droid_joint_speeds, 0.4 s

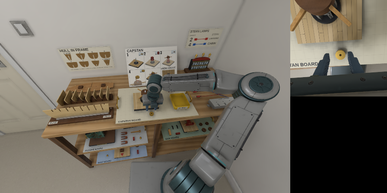R joints 51 57 96 127 -67 71 -111, 443 108 68, 13 4 -99, 12 -99 -2, 42. Torso joints 379. Camera 5 150 613, 71 -1 -71, -1 -100 0

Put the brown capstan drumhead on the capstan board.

[0.18, -0.31, 0.33, 0.19, -0.74, -0.31, 0.55, 0.32, 0.001]
